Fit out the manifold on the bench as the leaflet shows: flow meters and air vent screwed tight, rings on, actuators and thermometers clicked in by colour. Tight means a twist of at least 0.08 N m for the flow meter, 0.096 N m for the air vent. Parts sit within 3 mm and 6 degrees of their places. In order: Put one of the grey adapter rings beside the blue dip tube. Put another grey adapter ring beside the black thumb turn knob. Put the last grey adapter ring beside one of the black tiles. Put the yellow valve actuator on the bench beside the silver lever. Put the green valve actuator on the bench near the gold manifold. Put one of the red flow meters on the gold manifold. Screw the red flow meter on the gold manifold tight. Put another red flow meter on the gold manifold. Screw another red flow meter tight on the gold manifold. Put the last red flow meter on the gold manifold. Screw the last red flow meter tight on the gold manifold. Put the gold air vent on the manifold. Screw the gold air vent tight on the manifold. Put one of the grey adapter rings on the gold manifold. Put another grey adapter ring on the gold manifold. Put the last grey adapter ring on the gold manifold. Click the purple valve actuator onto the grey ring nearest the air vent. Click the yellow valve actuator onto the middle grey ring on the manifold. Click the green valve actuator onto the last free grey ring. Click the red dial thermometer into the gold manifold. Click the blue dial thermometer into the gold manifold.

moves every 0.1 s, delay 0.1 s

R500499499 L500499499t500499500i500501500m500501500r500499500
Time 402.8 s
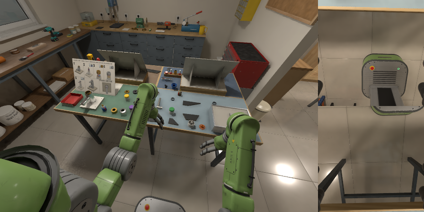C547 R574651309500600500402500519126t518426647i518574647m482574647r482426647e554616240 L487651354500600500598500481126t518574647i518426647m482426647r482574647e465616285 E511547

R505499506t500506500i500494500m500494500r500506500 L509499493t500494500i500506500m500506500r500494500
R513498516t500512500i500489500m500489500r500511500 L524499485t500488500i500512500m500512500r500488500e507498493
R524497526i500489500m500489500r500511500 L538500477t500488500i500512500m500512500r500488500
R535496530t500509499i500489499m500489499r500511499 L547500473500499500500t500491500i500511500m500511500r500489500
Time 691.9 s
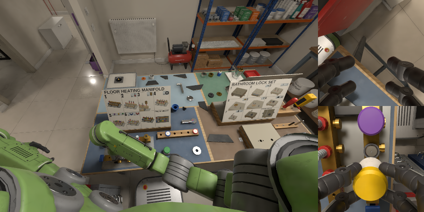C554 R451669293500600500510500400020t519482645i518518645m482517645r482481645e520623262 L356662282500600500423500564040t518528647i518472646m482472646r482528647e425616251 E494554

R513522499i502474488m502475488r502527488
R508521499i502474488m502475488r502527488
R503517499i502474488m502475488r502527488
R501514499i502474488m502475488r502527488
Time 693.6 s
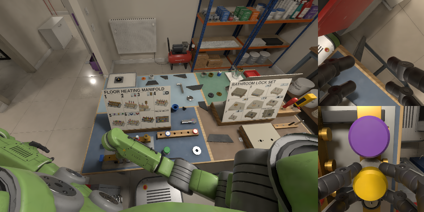C554 R454683293500600500510500400020t519482645i518518645m482517645r482481645e524629261 L356661282500600500423500564040t518528647i518472646m482472646r482528647e425615251 E494554

Ri502474488m502475488r502527488
Ri502474487m502475488r502527487 L501498499
Ri502474487m502475488r502527487
Rt499512495i502480491m502481492r502521491
Rt500504499i501493498m501493498r501507498
Rt500499500i500501500m500501500r500499500
Rt500499500i500501500m500501500r500499500
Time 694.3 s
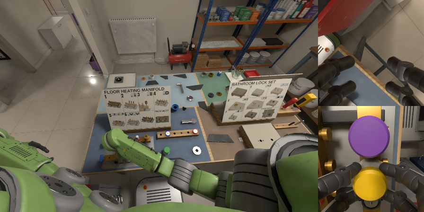C554 R454683293500600500510500400023t520480645i518519645m482519645r482480646e524629261 L356661282500600500423500564040t518528647i518472646m482472646r482528647e424615251 E494554

Rt499498500i500501500m500502500r500499500
Rt499498500i500502500m500502500r500498500
Rt499495500i500505500m500506500r500495500
Rt499493501i500507501m500507501r500493501
Rt500493501i500508501m500507501
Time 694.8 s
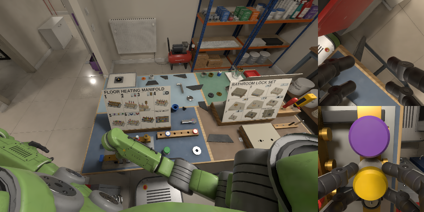C554 R454683293500600500510500400033t519475646i518524646m482524646r482475646e524629261 L356661282500600500423500564040t518528647i518472646m482472646r482528647e425615251 E494554

Rt500497501i500504501m500504501
R501497499r500499500
R502486499
R505476500
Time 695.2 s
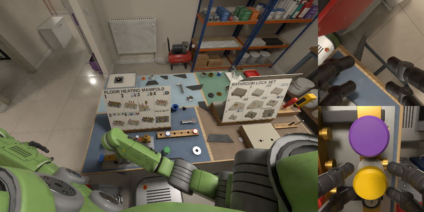C554 R455681293500600500510500400040t519472647i518528646m482528646r482472646e524629261 L356661282500600500423500564040t518528647i518472646m482472646r482528647e425615251 E494554

R519473503500502500500
R536477505500504500500
R549487507500504500500
R554498508500504499500
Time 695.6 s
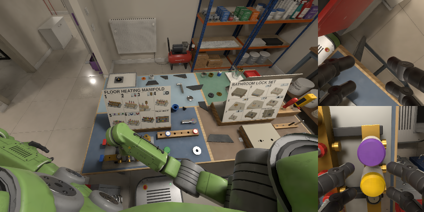C554 R467672295499600500506500400040t519472647i518528646m482528646r482472646e534627258 L356661282500600500423500564040t518528647i518472646m482472646r482528647e425615251 E494554

R556506509499505499500
R556509509500505499500
R555512509500505499500
R554515509500505498500
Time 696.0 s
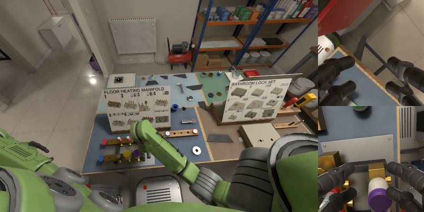C554 R488675299498600500499500400040t519472647i518528646m482528646r482472646e547629251 L355661282500600500423500564040t518528647i518472646m482472646r482528647e424615251 E494554

R553519509500505498500
R552520508500504499500
R546518506500504499500
R537515505501503499500
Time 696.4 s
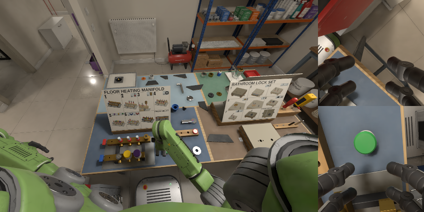C554 R508682303499600499493499400040t519472647i518528646m482528646r482472646e555630242 L355661282500600500423500564040t518528647i518472646m482472646r482528647e424615251 E494554

R522509503501502499500
hold
R502500499
hold
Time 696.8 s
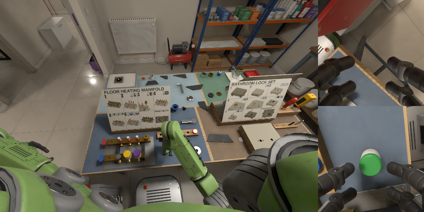C554 R514684304500600500491500400040t519472647i518528646m482528646r482472646e556631240 L355661282500600500423500564040t518528647i518472646m482472646r482528647e424615251 E494554

R501502499t500497500i500503500m500503500r500497500
R501513500
R501524500
R501531500
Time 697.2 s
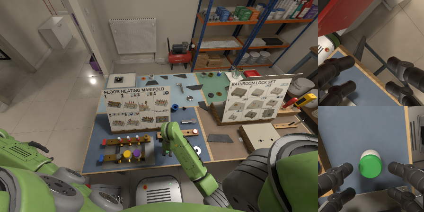C554 R514689304500600500491500400045t519469647i518530647m482530647r482470646e556632240 L355661282500600500423500564040t518528647i518472646m482472646r482528647e424615251 E494554

R501531500
R501525499
R501516499
hold
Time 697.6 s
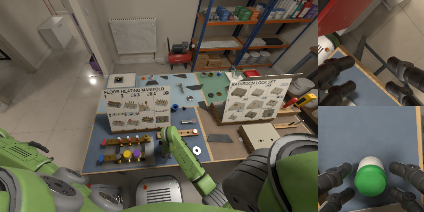C554 R514700304500600500491500400045t519469647i518531647m482530647r482470646e556635240 L355661282500600500423500564040t518528647i518472646m482472646r482528647e424615251 E494554

R501502499
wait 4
R501500500
R501501500
hold
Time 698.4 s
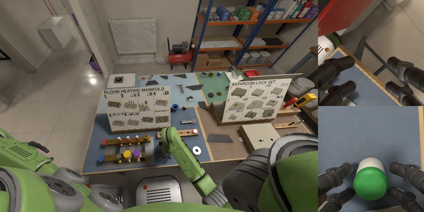C554 R514700304500600500491500400045t519469647i518531647m482530647r482470646e556635240 L355661282500600500423500564040t518528647i518472646m482472646r482528647e424615251 E494554

hold
hold
Rt500506500i500495500m500495500r500505500
Rt500511500i500489500m500489500r500511500
Rt500505499i500493499m500493499r500507499
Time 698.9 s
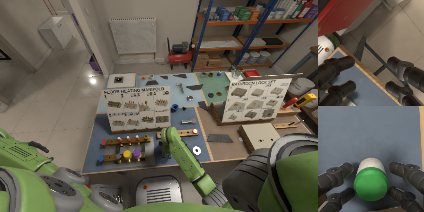C554 R514701304500600500491500400037t519474647i518527647m482527647r482473646e556635240 L355661282500600500423500564040t518528647i518472646m482472646r482528647e424615251 E494554

Rt500516494i500477492m500477492r500523492
Rt500503500i500498500m500498500r500502500
Rt500504500i500493499m500493499r500507499
Rt500516494i500476490m500475490r500525490
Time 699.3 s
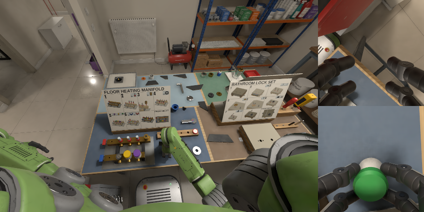C554 R514701304500600500491500400025t519479646i518521646m482521646r482479646e556635240 L355661282500600500423500564040t518528647i518472646m482472646r482528647e424615251 E494554

Rt500529485i500459476m500458476r500541476
R501492499m500459475r500541475
R501477499t499525487i500465480m500464479r500538478
R499461499t498522489i500467482m500468482r500534482
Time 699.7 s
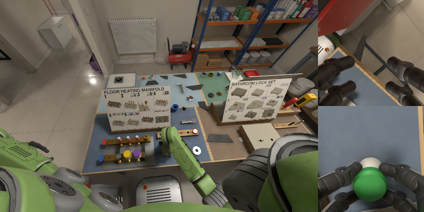C554 R514697304500600500491500400020t520482645i518518645m482517645r482481645e556634239 L355661282500600500423500564040t518528647i518472646m482472646r482528647e424615251 E494554

R495450499t498520491i500469484m500470484r500532484e498483505
R484447497t498519491i500470485r500531484
R470453495499498500500i500471485m500471485r500531485
R458463493499497500500t499519492i500471486
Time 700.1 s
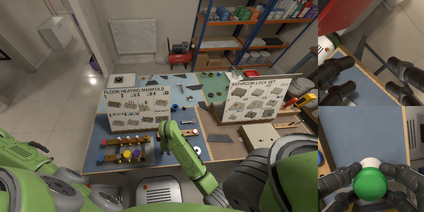C554 R507677303500600501492500400020t520482645i518518645m482517645r482481645e554628243 L355661282500600500423500564040t518528647i518472646m482472646r482528647e424615251 E494554

R450473492499496500500m500472486r500530486
R445481491500496500500
R444486490500496500500
R443490490500496501500t498518492i501472487r501529486
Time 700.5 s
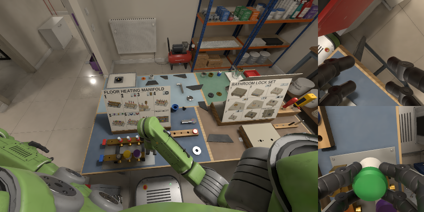C554 R486668300501600501498501400020t520482645i518518645m482517645r482481645e544625253 L355661282500600500423500564040t518528647i518472646m482472646r482528647e424615251 E494554

R442493490499496501500i501473487m501473487
R442496490499496501500
R443498490500497501500
R443500490500497501500
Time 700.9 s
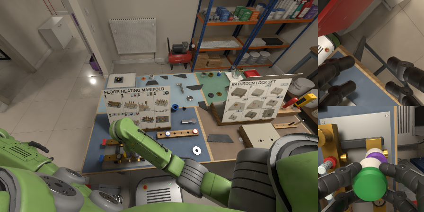C554 R462667296502600500503500400020t520482645i518518645m482517645r482481645e527624261 L356661282499600500423500564040t518528647i518472646m482472646r482528647e424615251 E494554

R443500490500496502500
R446499491500496502500
R453499492500497502500
R467499494500498502500t498517493i501473488m501474487r501528487
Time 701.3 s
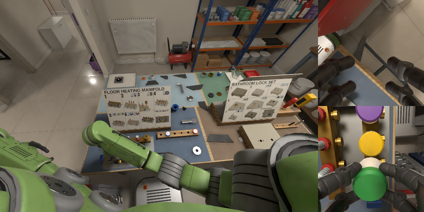C554 R440667292502600500508499400020t520482645i518518645m482517645r482481645e510620265 L356661282499600500423500564040t518528647i518472646m482472646r482528647e425615251 E494554

R485499496
hold
hold
R502499500i501474488m501474488r501528487
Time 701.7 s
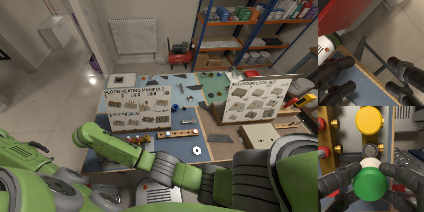C554 R436667291500600500509499400020t519482645i518518645m482517645r482481645e507620265 L356661282500600500423500564040t518528647i518472646m482472646r482528647e425615251 E494554

Ri501474488m501474488r501528487
R501501500i501474488m501474488r501528487
R507508500501500500500i501474488m501474488r501528487
R514517500i501474488m501474488r501528487
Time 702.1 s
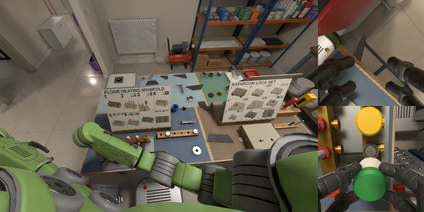C554 R436668291500600500509500400020t519482645i518518645m482517645r482481645e508621265 L356661282500600500423500564040t518528647i518472646m482472646r482528647e425615251 E494554

R515522500i501474488m501474488r501528487
R510522500i501474488m501475488r501528487
R504518499i501474488m501475488r501527487
R501515499i501474488m501475488r501527487
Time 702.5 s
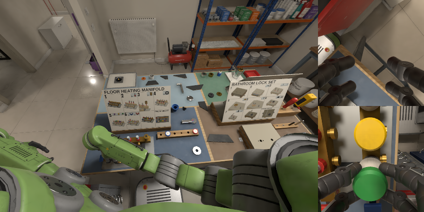C554 R440678292500600500509500400020t519482645i518518645m482517645r482481645e511625264 L356661282500600500423500564040t518528647i518472646m482472646r482528647e424615251 E494554

R500511499i501474488m501474488r501528487
R501510499i502474488m502474488r502528487
R501510499i502474488m502474488r502528487
R502509499i502474488m502474488r502528487
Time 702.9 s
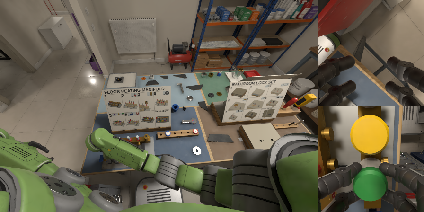C554 R440682292500600500509500400020t519482645i518518645m482517645r482481645e512627264 L356661282500600500423500564040t518528647i518472646m482472646r482528647e425615251 E494554

R502505499i502474488m502474488r502528487
Ri502474488m502474488r502527487
R501503500i502474488m502474488r502527487
Ri502474488m502475488r502527487
R500500500i502474488m502474488r502527487 L500497500
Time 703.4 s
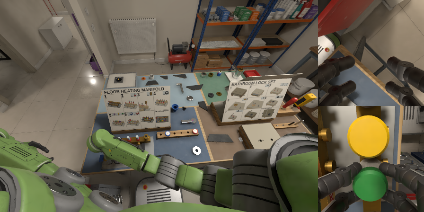C554 R440683292500600500509500400020t519482645i518518645m482518645r482481645e511627264 L356661282500600500423500564040t518528647i518472646m482472646r482528647e424615251 E494554

Ri502474488m502474488r502527488
Ri502474488m502474488r502527488
Ri502474488m502474488r502527488
Rt499515494i502478490m502478490r502524490
Rt499506498i501490497m501490497r501510497
Rt500499500i500500501m500500501r500500501
Ri500501500m500501500r500499500
Rt500498500i500501500m500501500r500498500
Rt499498500i500501499m500501499r500498499
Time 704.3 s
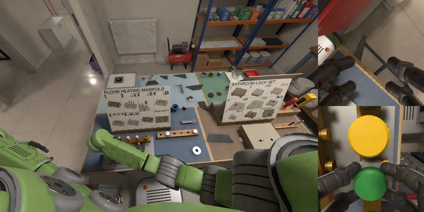C554 R440683292500600500509500400024t520480645i518520646m482520646r482479646e511627264 L355660282500600500423500564040t518528647i518472646m482472646r482528647e424615251 E494554

Rt499495500i500504500m500504500r500496500
Rt499493500i500506500m500507500r500494500
Rt499493501i500507501m500509501r500495501
Rt499496501m500505501
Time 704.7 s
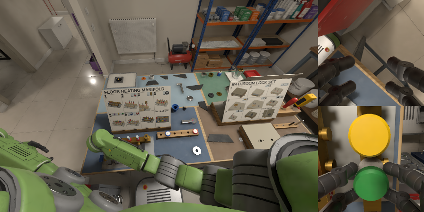C554 R440683292500600500509500400035t519474645i518525646m482524646r482475645e512627264 L356660282500600500423500564040t518528647i518472646m482472646r482528647e425615251 E494554

R502498499t500499501i500502501r500498501
R502487499
R504476501
R515473510
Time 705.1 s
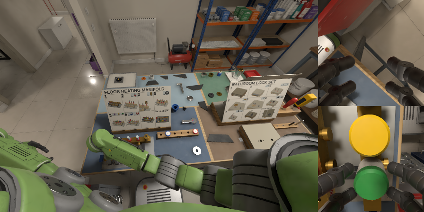C554 R440680292500600500509500400041t519472646i518528647m482528647r482473646e512626264 L356660282500600500423500564040t518528647i518472646m482472646r482528647e425615251 E494554

R529477521
R540486529
R545495533
R549501532
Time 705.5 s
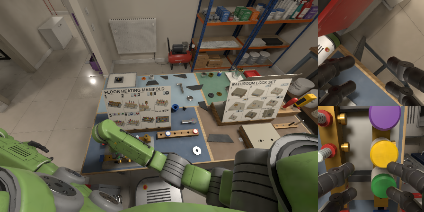C554 R452672301499600500509500400040t519472647i518528647m482528647r482473646e521626266 L356660282500600500423500564040t518528647i518472646m482472646r482528647e425615251 E494554

R551502530
R553502525
R555502521
R556502519
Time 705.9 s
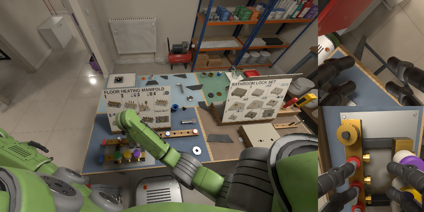C554 R472673313499600500509500400040t519472647i518528647m482528647r482473646e532627264 L356660282500600500423500564040t518528647i518472646m482472646r482528647e424615251 E494554

R556502519
R556504519
R556505519
R556506519
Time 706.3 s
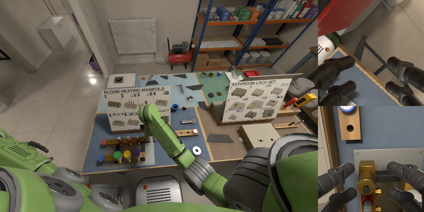C554 R494674321499600500509500400040t519472647i518528647m482528647r482473646e541628261 L355660282500600500423500564040t518528647i518472646m482472646r482528647e424615251 E494554

R556507518
R556507518
R556508518
R556508517
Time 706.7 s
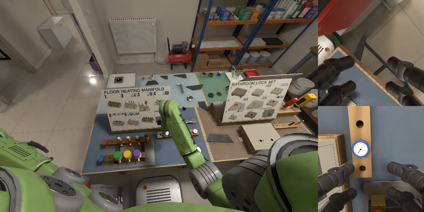C554 R517677329499600500509500400040t519472647i518528647m482528647r482473646e546628259 L355660282500600500423500564040t518528647i518472646m482472646r482528647e424615251 E494554

R557509515
R558509512
R558509510
R559509507e507497503
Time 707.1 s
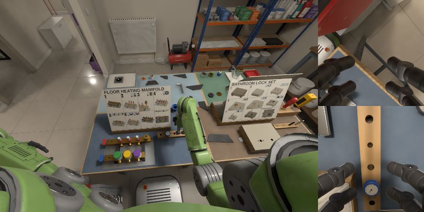C554 R539680335499600500509500400040t519472647i518528647m482528647r482473646e549629259 L355660282500600500423500564040t518528647i518472646m482472646r482528647e424615251 E494554

R559509505
R553509503
R544507502
R528505500
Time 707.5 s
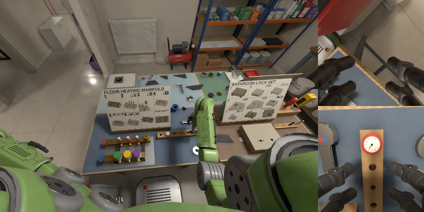C554 R561684338499600500509500400040t519472647i518528647m482528647r482473646e551628262 L355660282500600500423500564040t518528647i518472646m482472646r482528647e424615251 E494554

hold
hold
hold
hold
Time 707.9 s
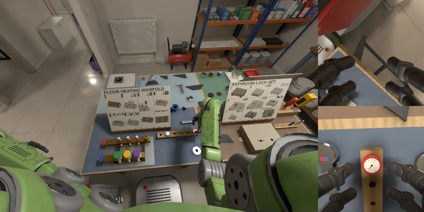C554 R566685338500600500509500400040t519472647i518528647m482528647r482473646e552628262 L355660282500600500423500564040t518528647i518472646m482472646r482528647e424615251 E494554

R501511499t500501500i500498500m500498500r500501500
R501523499t500503499i500495499m500495499r500504499
R501529499t500515496i500479494m500479494r500521494
R501528499t500502500i500498500m500498500r500502500
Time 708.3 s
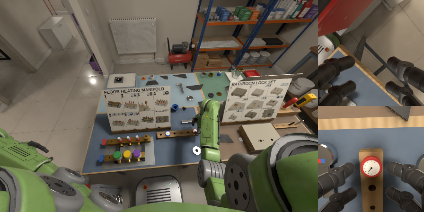C554 R566691338500600500509500400036t519474646i518525646m482525646r482474646e552631262 L355660282500600500423500564040t518528647i518472646m482472646r482528647e424615251 E494554

R501522499t500512496i500482494m500483494r500517494
R501514498t500495502i500508503m500508503r500492503
R500506499
Ri500510503m500510503r500490503
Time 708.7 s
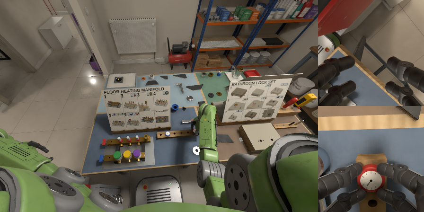C554 R566698338500600500509500400019t519481645i518516644m482517644r482484644e552632262 L355660282500600500423500564040t518528647i518472646m482472646r482528647e424615251 E494554

Ri500507502r500493502
R501500499i500502500m500502500r500498500
hold
Rr500501500
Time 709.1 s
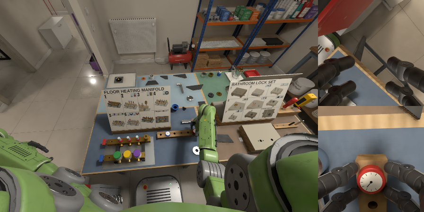C554 R566699337500600500509500400032t519477646i518525647m482524646r482475647e552633261 L355660282500600500423500564040t518528647i518472646m482472646r482528647e424615251 E494554

hold
R501499498
hold
hold
